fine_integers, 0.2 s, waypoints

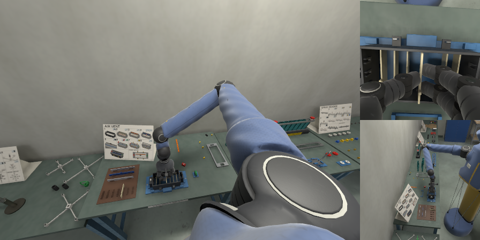R 512 -273 75, -2 3 -100, 52 85 1, 0, tips 0 -9 176, 15 10 177, -15 10 177. Base. Camera 122 -65 876, 61 -52 -60, -65 -76 0
51210,-27328,7466,-8483,-29997,-328,0,0,-921,17553,1517,976,17746,-1517,1007,17718,0,0,0

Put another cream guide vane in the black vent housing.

51251,-27375,6218,-8478,-29983,-340,0,0,1688,16051,1517,-1252,16616,-1517,-1102,16697,0,3,-1
